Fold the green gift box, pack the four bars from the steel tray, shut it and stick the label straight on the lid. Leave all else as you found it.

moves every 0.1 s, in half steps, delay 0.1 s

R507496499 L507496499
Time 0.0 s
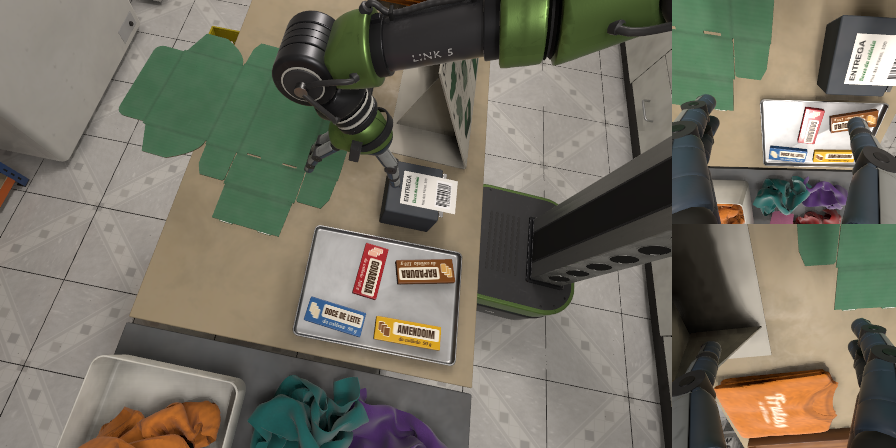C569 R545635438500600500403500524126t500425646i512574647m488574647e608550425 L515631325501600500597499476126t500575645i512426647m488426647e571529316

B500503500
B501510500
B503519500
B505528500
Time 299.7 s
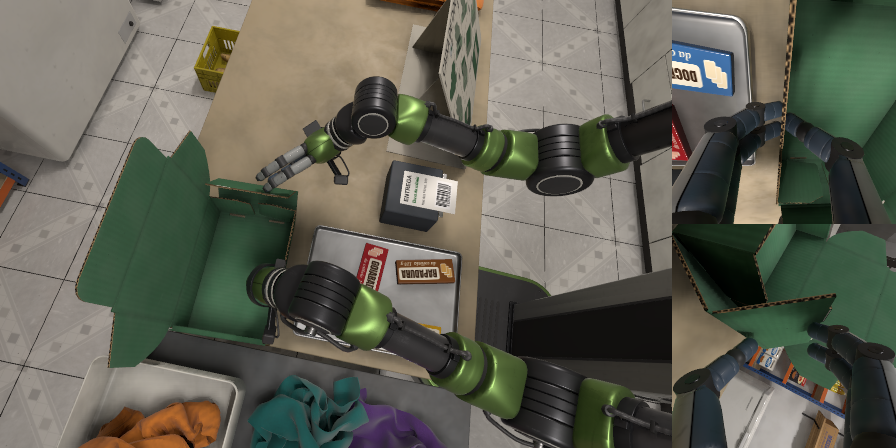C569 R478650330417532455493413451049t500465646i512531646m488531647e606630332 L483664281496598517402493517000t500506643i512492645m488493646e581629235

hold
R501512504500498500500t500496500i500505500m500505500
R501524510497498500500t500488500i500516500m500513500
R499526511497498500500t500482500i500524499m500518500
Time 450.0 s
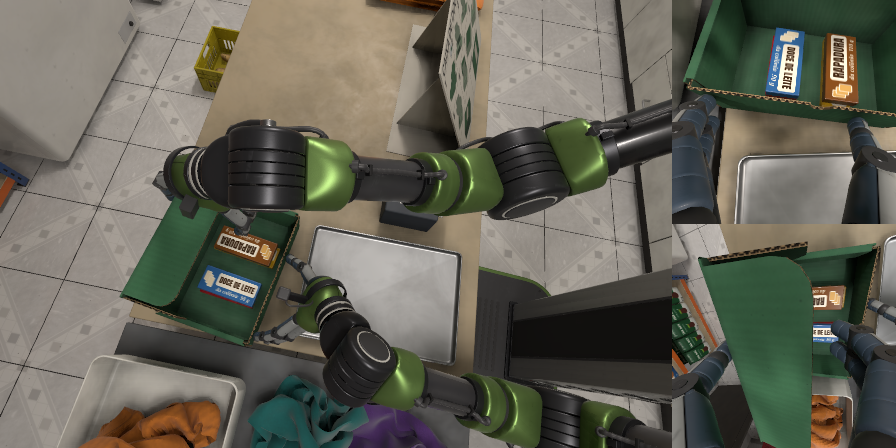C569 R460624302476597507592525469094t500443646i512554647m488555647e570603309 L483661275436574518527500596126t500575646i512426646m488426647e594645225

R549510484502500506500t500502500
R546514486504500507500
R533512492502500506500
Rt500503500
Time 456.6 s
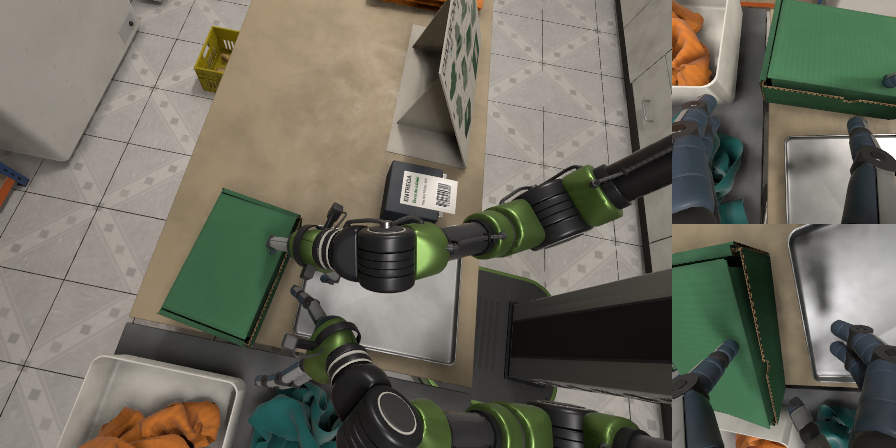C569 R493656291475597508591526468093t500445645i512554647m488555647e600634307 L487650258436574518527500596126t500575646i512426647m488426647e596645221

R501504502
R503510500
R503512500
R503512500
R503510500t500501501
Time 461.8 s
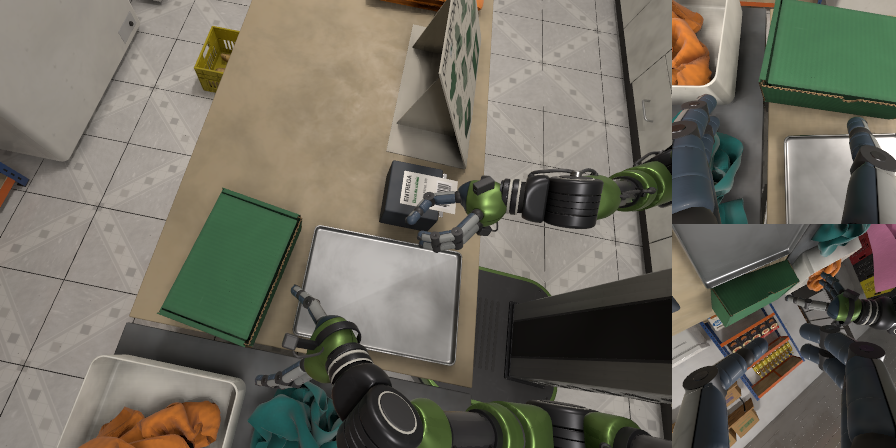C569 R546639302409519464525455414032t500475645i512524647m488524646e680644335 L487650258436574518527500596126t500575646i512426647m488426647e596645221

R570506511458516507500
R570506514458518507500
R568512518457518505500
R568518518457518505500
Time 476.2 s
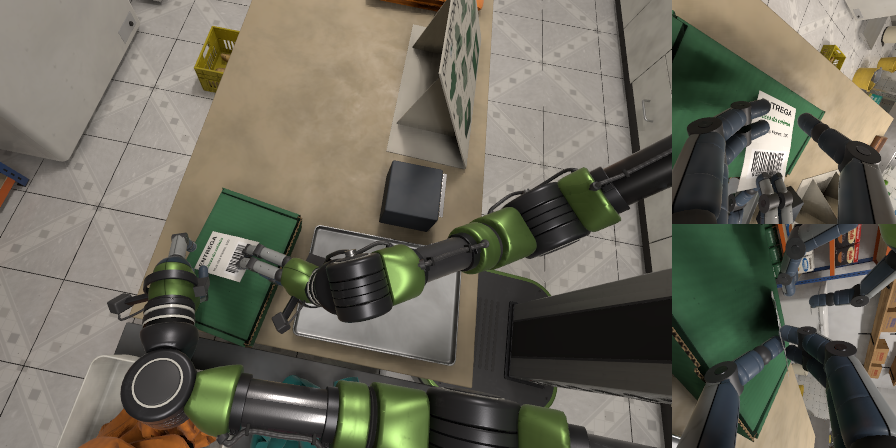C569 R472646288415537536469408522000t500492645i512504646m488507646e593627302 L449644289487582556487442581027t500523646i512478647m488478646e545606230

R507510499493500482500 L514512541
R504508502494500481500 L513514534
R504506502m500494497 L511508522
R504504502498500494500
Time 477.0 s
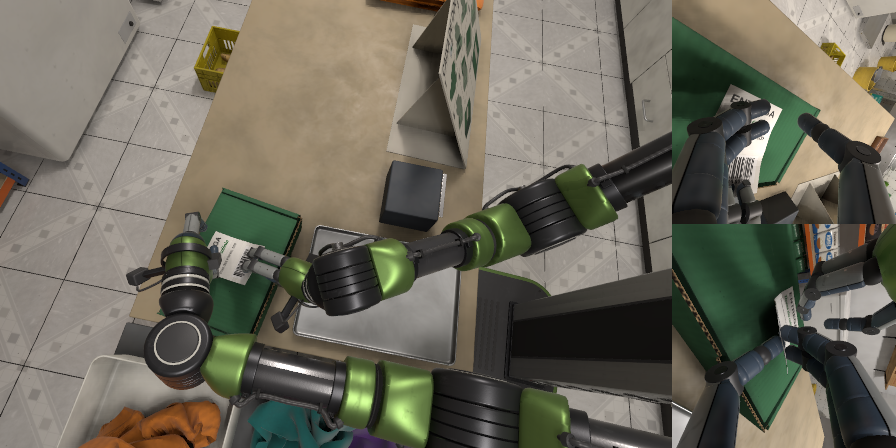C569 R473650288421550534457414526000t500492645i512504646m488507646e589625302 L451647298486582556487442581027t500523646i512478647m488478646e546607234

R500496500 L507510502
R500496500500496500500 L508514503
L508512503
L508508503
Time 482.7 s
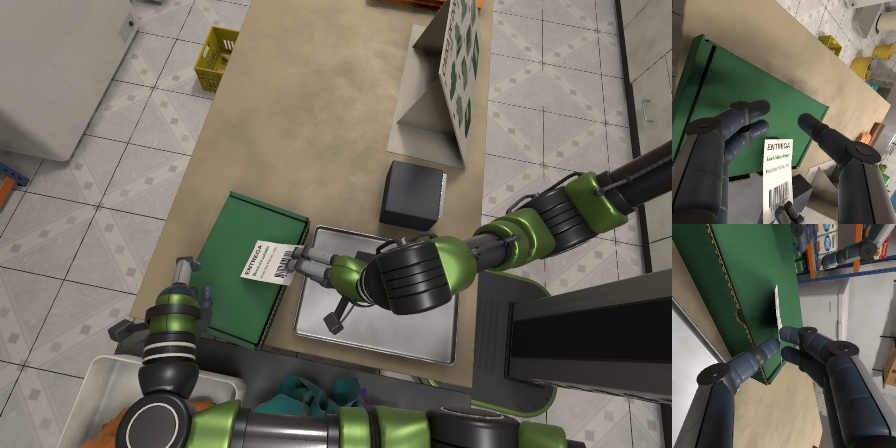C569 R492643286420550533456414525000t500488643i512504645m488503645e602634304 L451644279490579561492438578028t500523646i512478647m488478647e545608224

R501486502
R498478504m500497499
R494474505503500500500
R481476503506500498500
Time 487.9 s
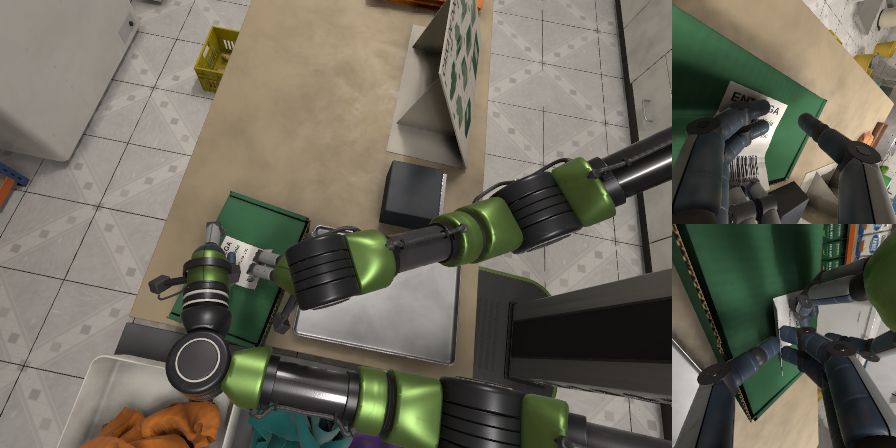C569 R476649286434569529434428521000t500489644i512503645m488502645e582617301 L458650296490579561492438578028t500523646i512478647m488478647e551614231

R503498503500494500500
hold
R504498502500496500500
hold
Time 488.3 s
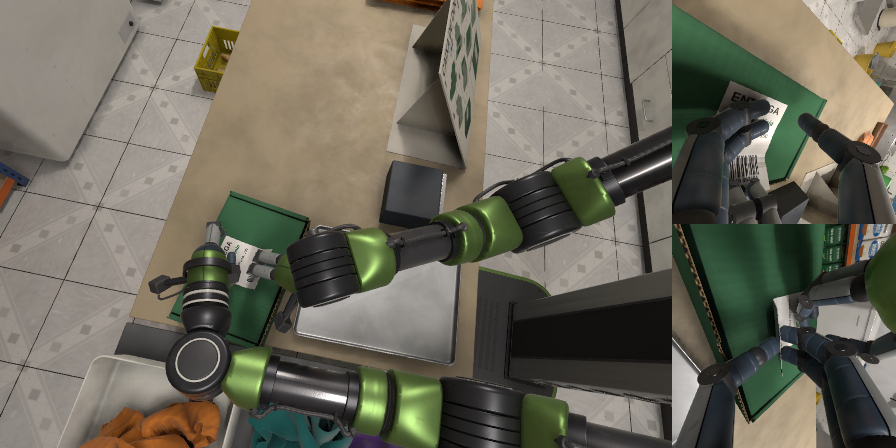C569 R476649286433569527433428519000t500489644i512503645m488502645e582618302 L458650296490579561492438578028t500523646i512478647m488478647e551614231

hold
hold
R501500502500502500500 L511498501
R501502502500506500500 L520498499
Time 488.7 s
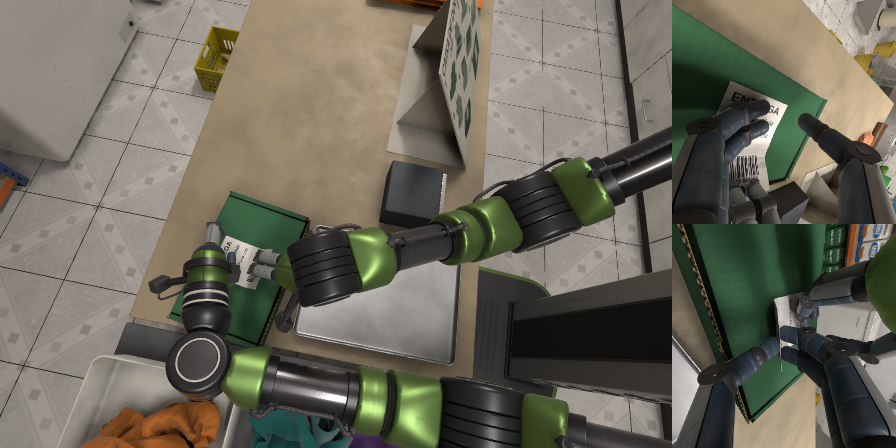C569 R477649286433569527433428518000t500489644i512503645m488502645e582618302 L458650296490579561492438578028t500523646i512478647m488478647e551614231

R503502500500508500500 L523498499
R503502500498508501500 L518498500
R504502502498506501500 L513500500
R504502502500504500500 L511504501
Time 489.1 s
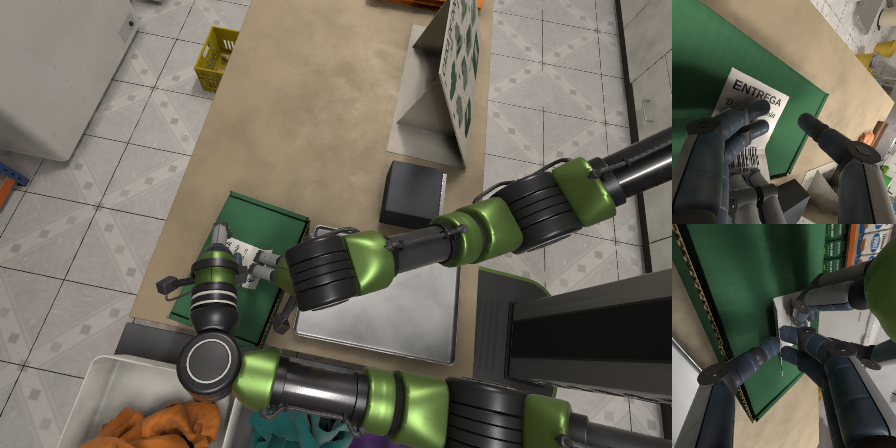C569 R477650286434569530434428522000t500489644i512503645m488502645e582617301 L461650295490579561492438578028t500523646i512478647m488478647e554617231

L508506501
R501498502500502500500 L506508500
L504508502
L504506502
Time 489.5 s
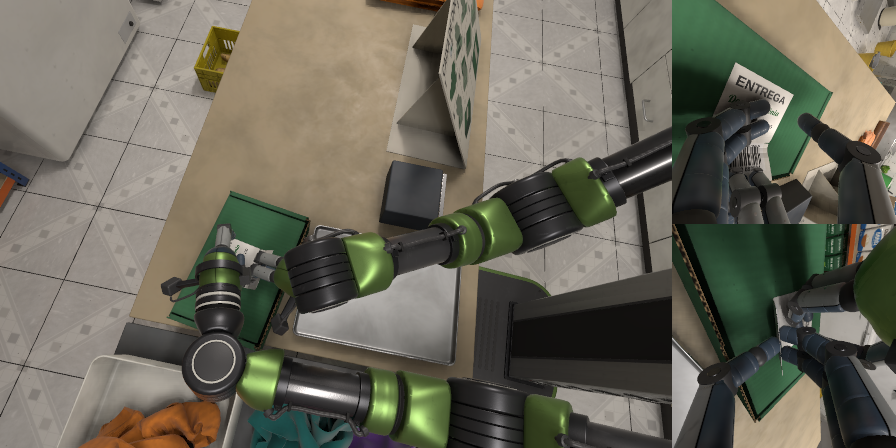C569 R477651286435569531434428523000t500489644i512503645m488502645e582617301 L462652295490579561492438578028t500523646i512478647m488478647e555619231

L504506502
Rt500504499i500497499m500495498 L503508500
L504510502
L503510503m500497501
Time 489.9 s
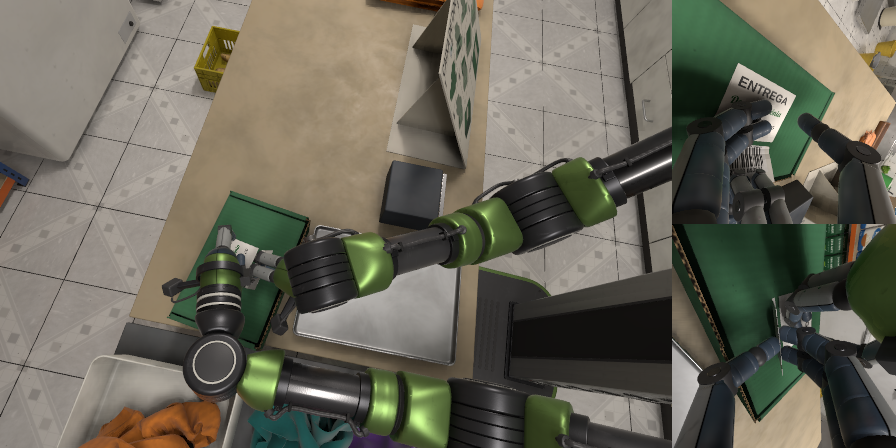C569 R476651286435569531434428523000t500488644i512503645m488502645e582617301 L462653295490579561492438578025t500523646i512480646m488481646e555619231

Li500497501
hold
Li500496502m500495502
Li500495502m500494502
Lm500493502
Rt500496500i500503502m500503502 Li500494502
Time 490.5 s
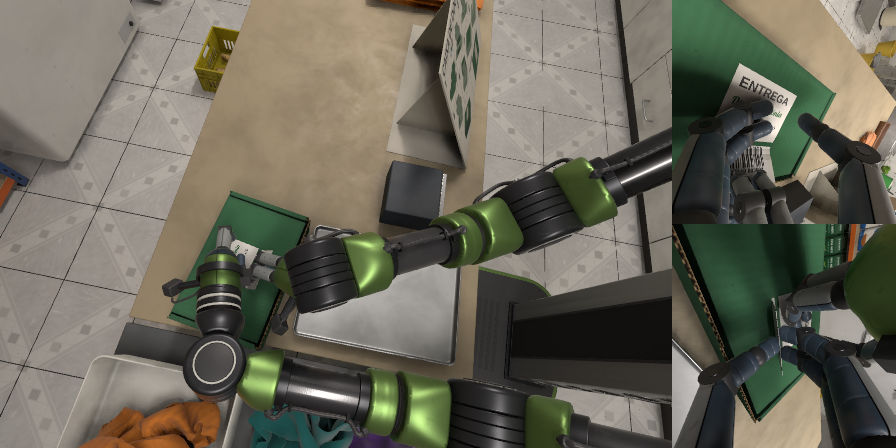C569 R476651286435569531434428523000t500488644i512503645m488502645e582617301 L462653295490579561492439579025t500523646i512481646m488481646e554618231

Rt500497499 Lm500492502
Rt500497499i500503502m500504502 Li500493502
Rt500497499i500501500m500501500 Lm500492502
Rt500497499 Li500492502m500491502
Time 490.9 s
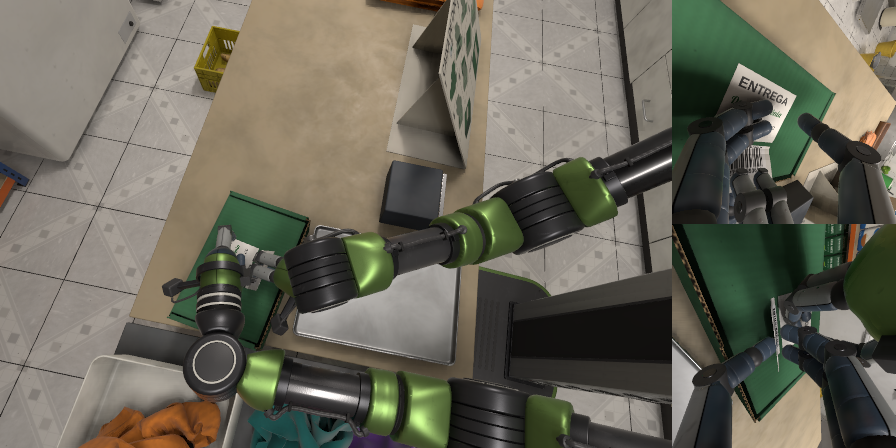C569 R477650286435569531434428523004t500484644i512505647m488505647e582617301 L462653295490579561492439579025t500523646i512480646m488481646e554618231

Rt500497499i500499499m500499499 Lm500491503
Rt500496500 Lm500491503
Rt500494500 Lm500490503
Rt500493501 Li500492503
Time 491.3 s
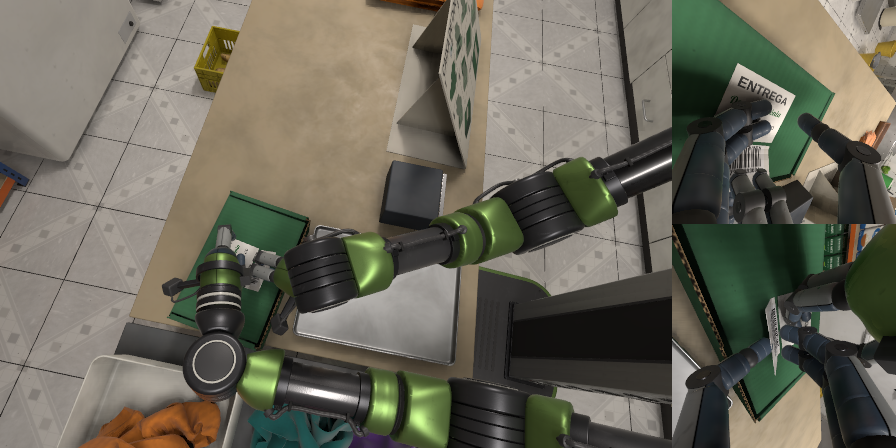C569 R477650286435569531434428523008t500479643i512505647m488504646e582617301 L462653295490579561492439579026t500523646i512480646m488480646e554618231

Rt500492502
Rt500496502 Li500492502
Rt500500501 Lm500490502
Rt500504500 Li500491502
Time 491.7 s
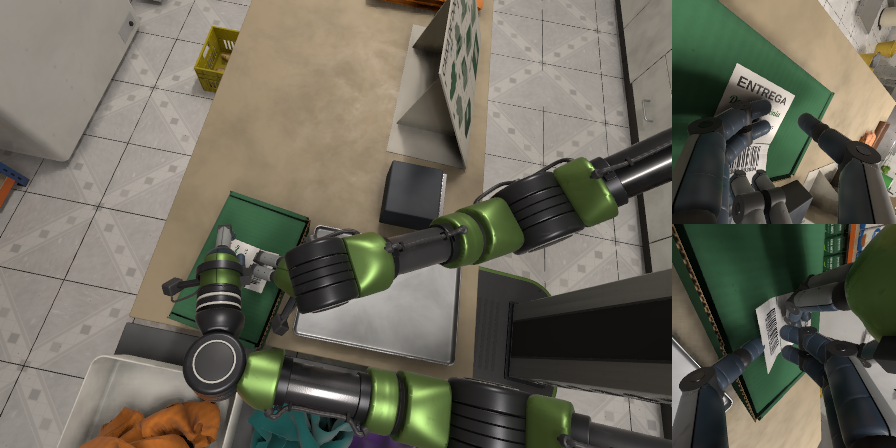C569 R477650286435569531434428523015t500472645i512505647m488504646e582617301 L462652295490579561492439578027t500523646i512479647m488479647e554618231

Rt500506499
Rt500507499 Lm500489502
R504498502t500507498
R507496502
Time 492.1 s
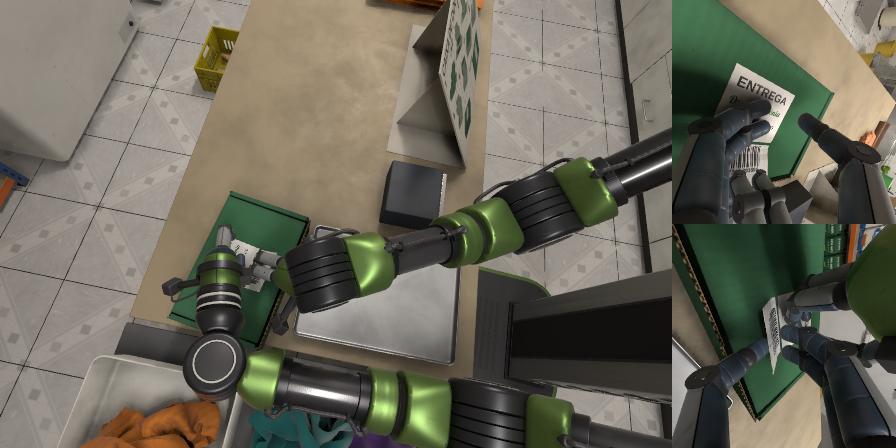C569 R477650286435569531434428523009t500478644i512505647m488504646e582617301 L462652295490579561492438578027t500523646i512479647m488479647e554618231

Rt500502499
R507492499t500498499
R509492498t500496499
R510494496t500496499 Lm500489502
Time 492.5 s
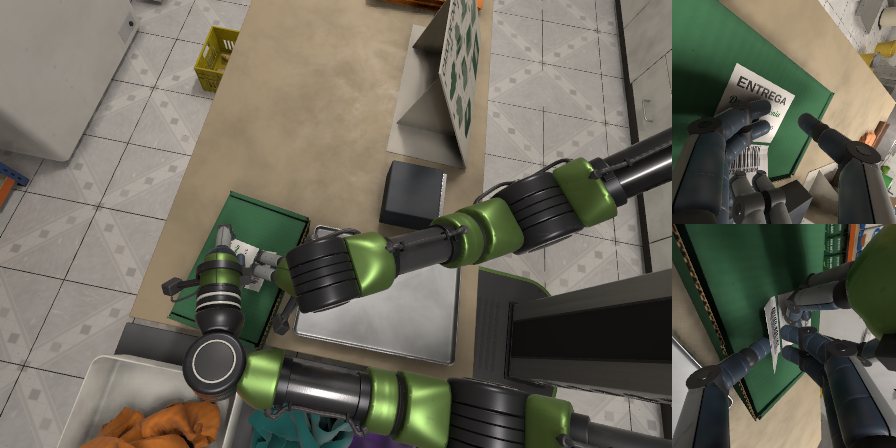C569 R477650286435569531435428523009t500478644i512505647m488504646e582617301 L462652295490579561492439578027t500523646i512479647m488479646e554618231

R513496497t500497499 Li500491501
R513496497t500499500
R513496497t500502500 Li500490502m500488503
Rt500505500 Lm500488503
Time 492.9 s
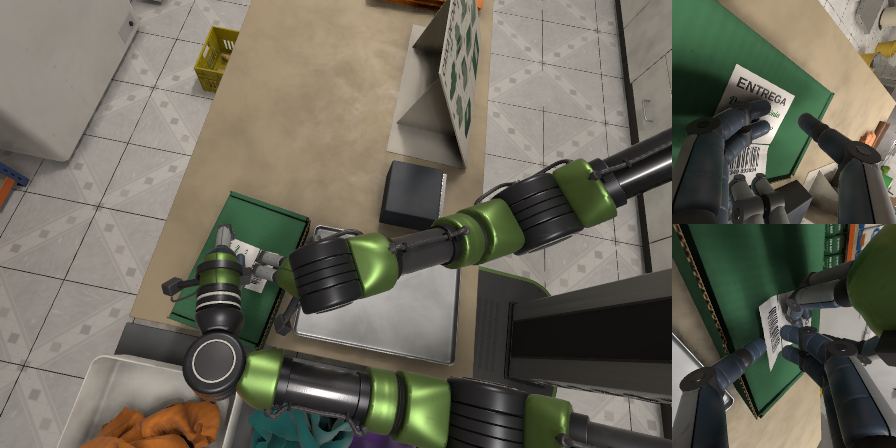C569 R478650286434569531435428523014t500474644i512505647m488504646e583618301 L462652295490579561492439579027t500523646i512479646m488479646e554618231

Rt500506499
Rt500502501i500501500m500501500
Rt500498501
Rm500502500 Li500491502
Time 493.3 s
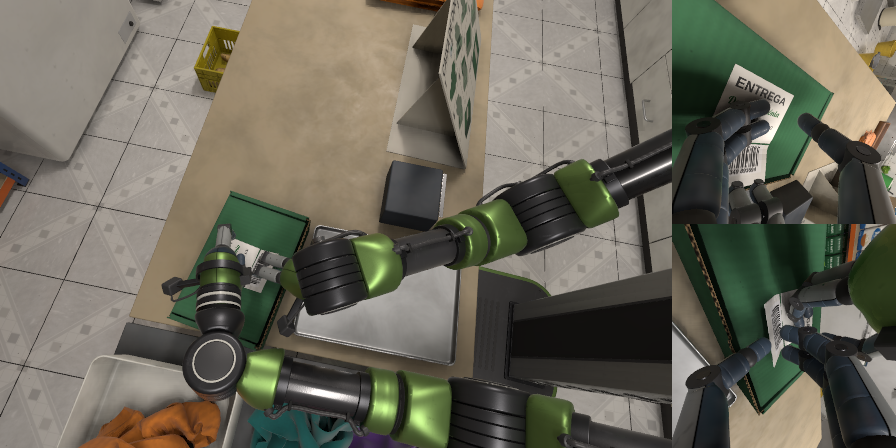C569 R479650286435569531434428523009t500478645i512505646m488504646e583618301 L462652295490579561492438578028t500523646i512478647m488478647e554618231

Rt500497500i500501499
Rt500498500
R498500501m500501499
hold
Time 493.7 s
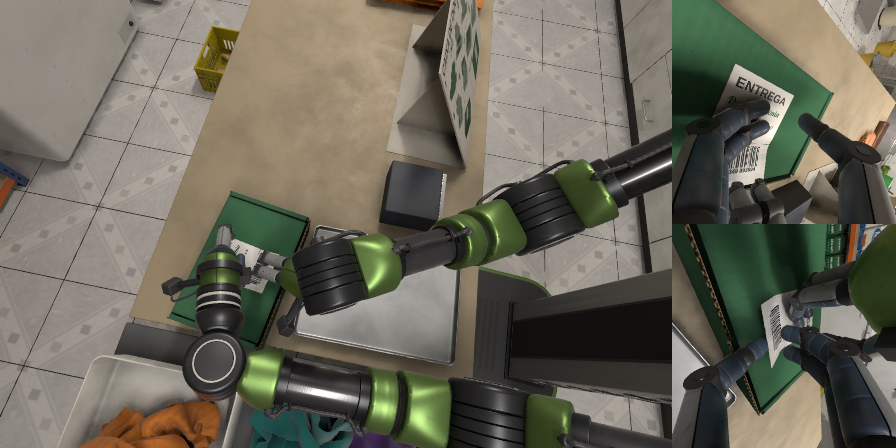C569 R479650286435569531434428523014t500475645i512506646m488506646e583618301 L462652295490579561492438578028t500523646i512478647m488478647e554618231

hold
Li500492502
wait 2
R504500499
R510498496
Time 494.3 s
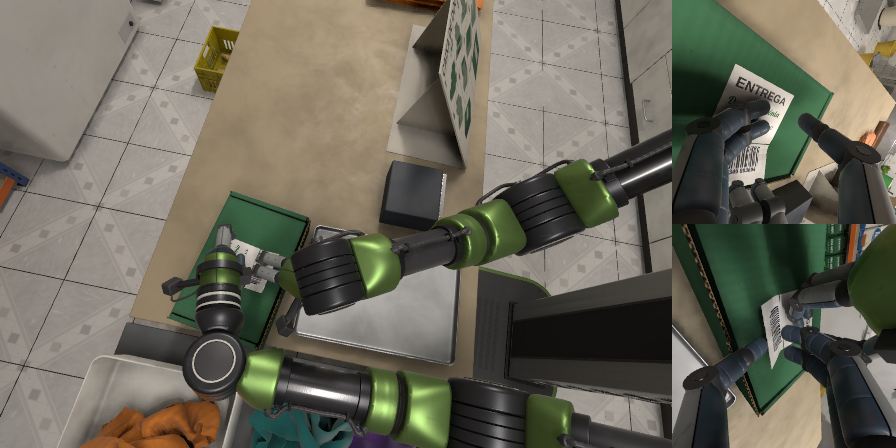C569 R479650286435569531434428523014t500475645i512506646m488506645e583618301 L462652295490579561492438578028t500523646i512478647m488478647e554618231

R513498497
R515496495
R515494495
R515492495
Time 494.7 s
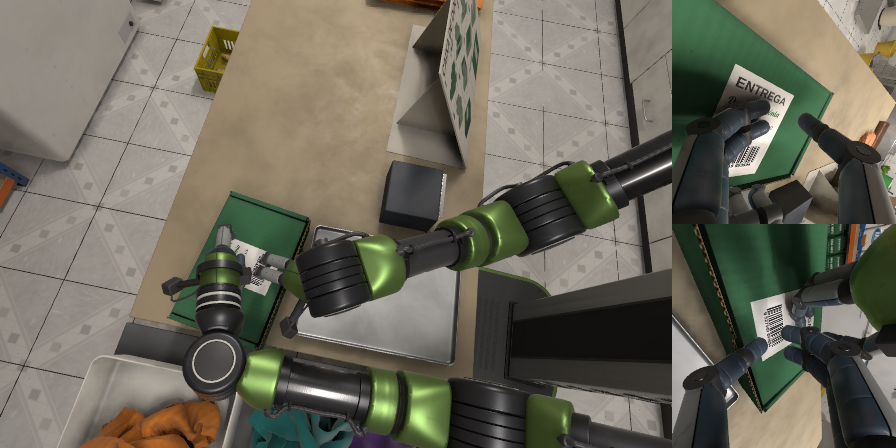C569 R480649285435569531435428523014t500475645i512506646m488506645e584619301 L462652295490579561492438578028t500523646i512478647m488478647e554618231

R511494498
hold
hold
hold
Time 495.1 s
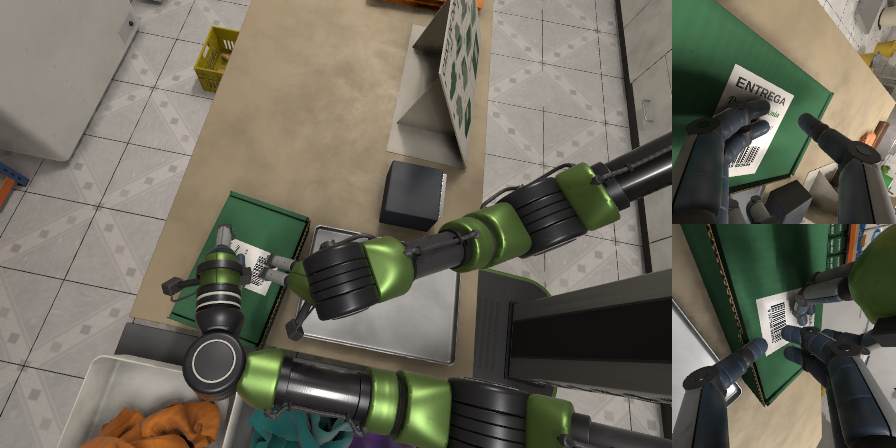C569 R482648284435569531434428523014t500475645i512506646m488506645e585620300 L462652295490579561492438578028t500523646i512478647m488478647e554618231

R513492502501496507500 L504508499
R526484506503494513500 L505506496
R542478509504490520500 L506504489
R553474512504488523500 L511504480i500493502
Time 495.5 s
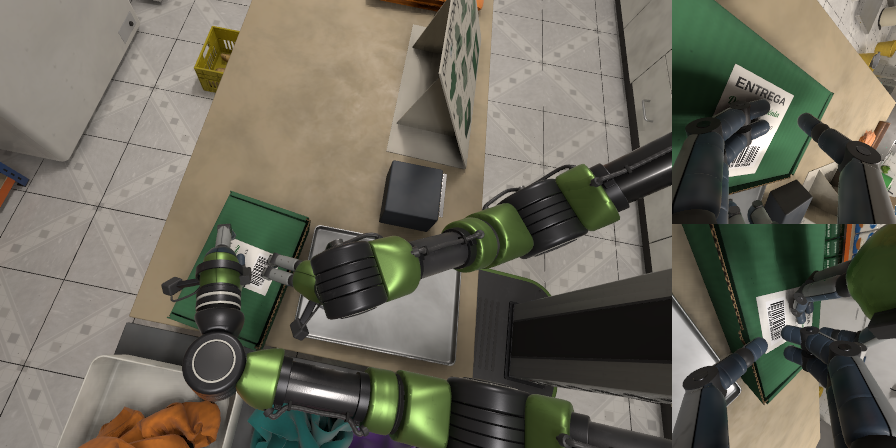C569 R484647284432567530437426521014t500475645i512506646m488506645e588623301 L462652295490579561492438578028t500523646i512478647m488478647e554618231

R562468520504486526500 L514504470
R570464529504486529500 L517506464
R573462542504486529500 L524508466i500495501
R577464555505486527500 L532510473m500491502
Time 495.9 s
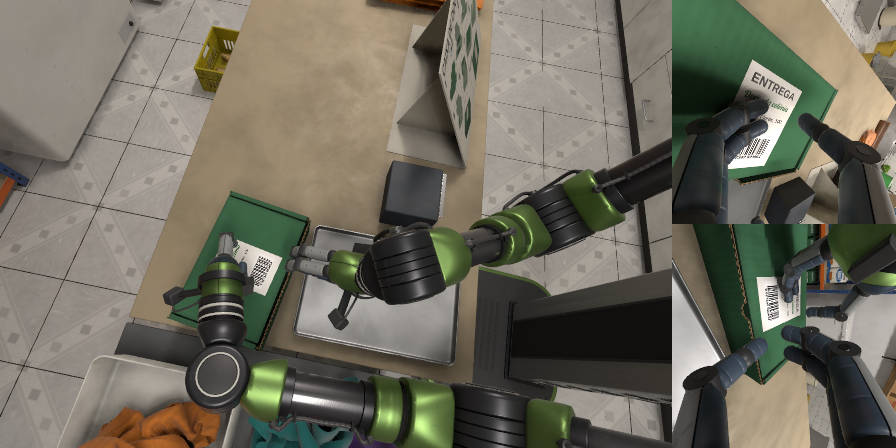C569 R494642287420555525447416515014t500475645i512506646m488506645e602634305 L464652291489579561492438578029t500523646i512476648m488476647e556621229

R576466561505486527500 L535510480i500496500m500492501
R572472562505486527500 L538510486
R565480560505488527500 L541510489i500497500m500492501
R556486555504490523500 L539510490
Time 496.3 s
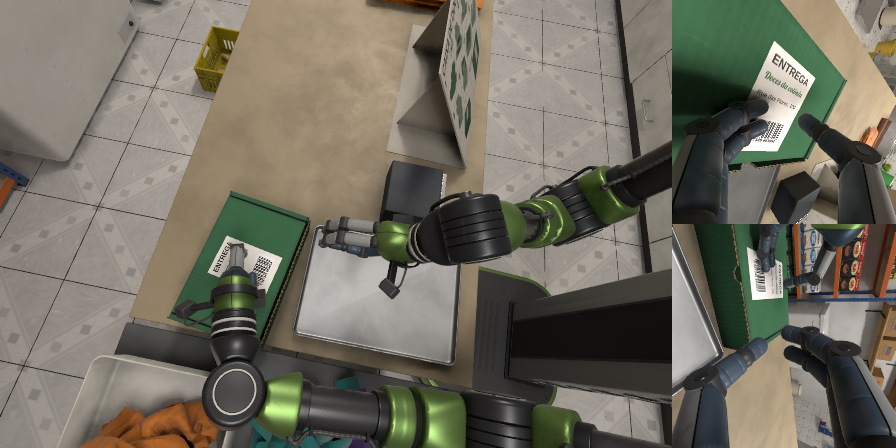C569 R507635297410540518461408508014t500475645i512506646m488506645e619644313 L469652287489579561493438578029t500523646i512476647m488477647e562626226

R537490537503494516500 L529508494m500493502
Li500497501
Li500498501
R500500500500500500500 L503508500
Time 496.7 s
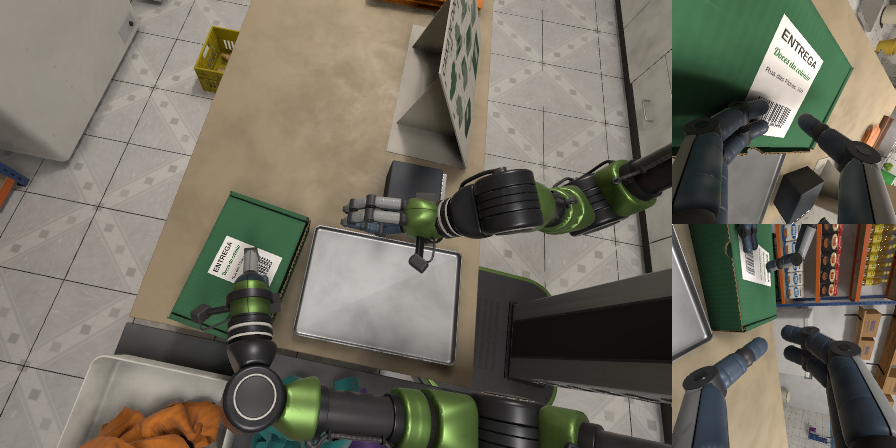C569 R515633305405529514471404505014t500475645i512506646m488506645e631648319 L474652286489579561493439579029t500523646i512477647m488477647e566630225

Lm500493501
Li500498501
R504500505t500503500i500515501m500515501 L505506503i500498501
R516496515501496507500t500495500i500524501m500523501 L509506513i500498501
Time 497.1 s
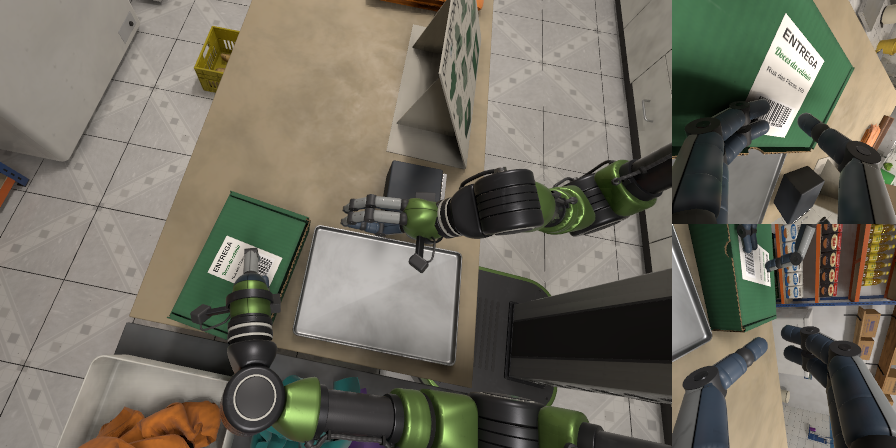C569 R514633305405529514471404505015t500475645i512506646m488507645e631648319 L474653285489579561492439579028t500523646i512478647m488478647e566630225

R532494528502492514500t500486500i500527501m500527501 L517506525
R541492536502492514500t500478500i500529500m500529500 L522506534
R541494536501494510500t500474500i500529500m500529500 L520506538i500499501m500494502
R536496532t500473500i500529500m500529500 L514506541
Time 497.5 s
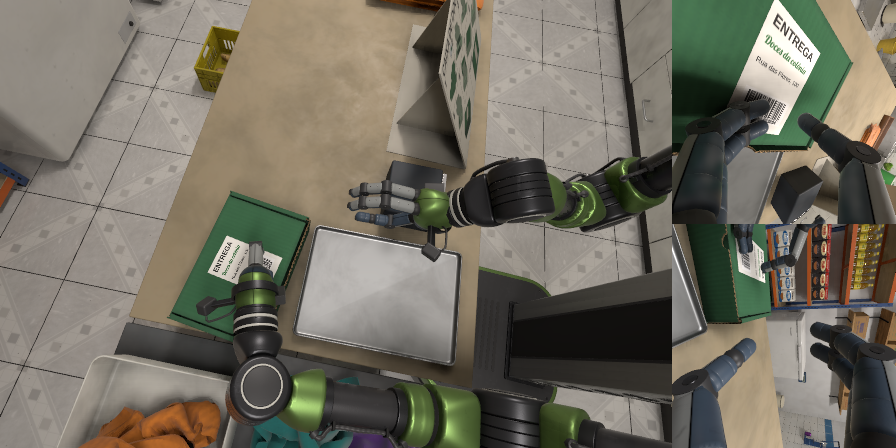C569 R520632309403523510477403503063t500459645i512539647m488539647e638649322 L476653289489579560492439579029t500523646i512477647m488477646e567631227

R532498531t500473500i500525500m500523500 L507506539
R529498525501500502500i500518500m500518500 L492506533i500499500m500495502
R525496520t500488499i500513499m500513499 L480504528i500499500
R520496517 L469502522m500495502
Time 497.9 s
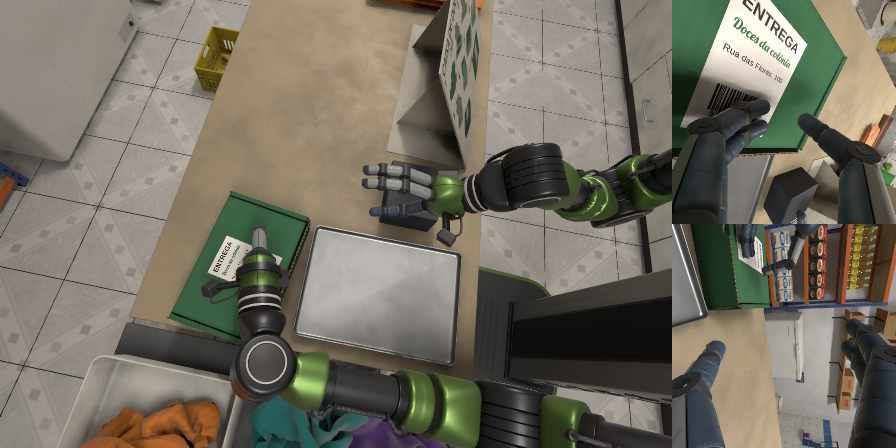C569 R525632314403521510479402502124t500428646i512570647m488569647e646650324 L476653295490579560492439579028t500523646i512478647m488477647e567630229

R515496514 L465502517i500499500m500495502
R509500508 L459504514
R505500503 L459504514m500496502
L459502514i500499500m500495501
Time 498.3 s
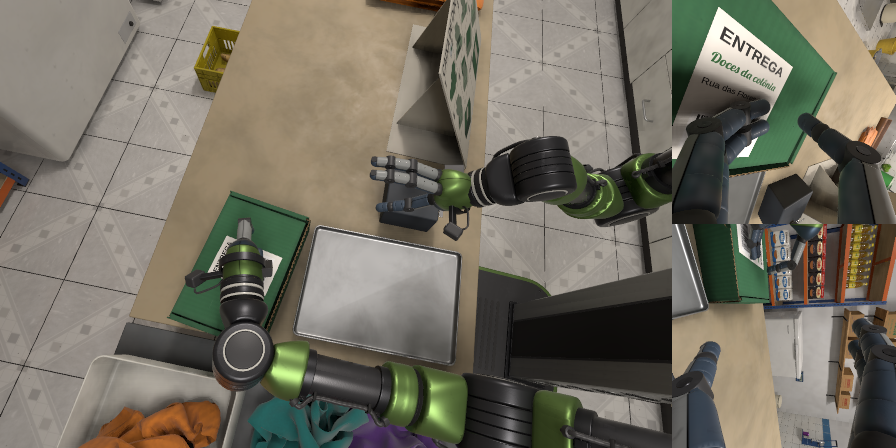C569 R527631316403521510479402502126t500425645i512574647m488573646e649650324 L469652299490579561492439579027t500523646i512478647m488478647e561625231

L462502514i500499500
L463502509
L467502499
L474500483
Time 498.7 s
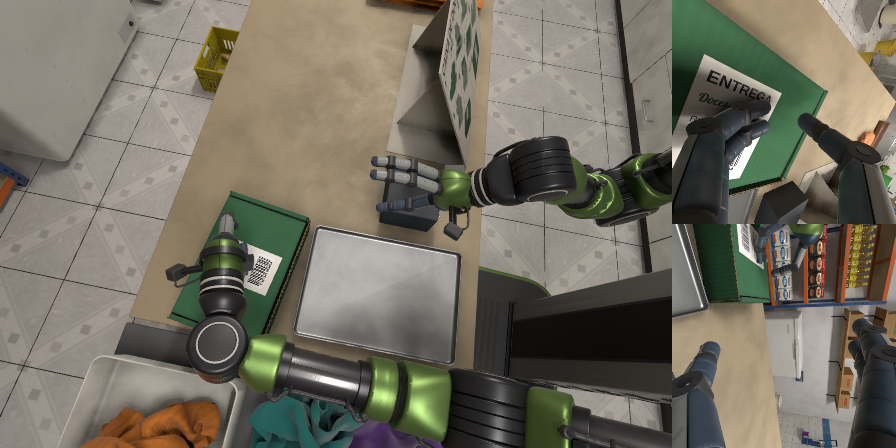C569 R527631316403521510479402502126t500425645i512574647m488573646e649650324 L462652301490579561492439579027t500523646i512478647m488479647e554617233

L479502470
L486502462
L487502461i500499500
L491502465i500501500
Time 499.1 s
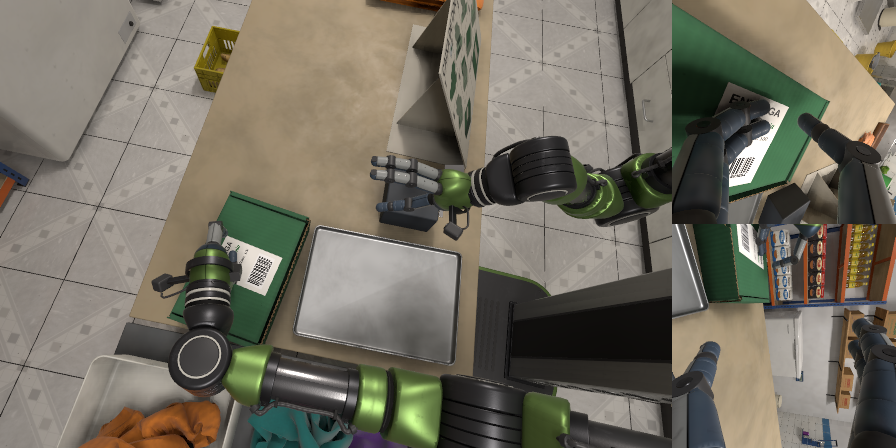C569 R527631316403521510479402502126t500425645i512574647m488573646e649650324 L458652296490579561492438578027t500523646i512478647m488479647e550613232

L495502470i500501500
L499498477m500493501
L500490484
L502478487
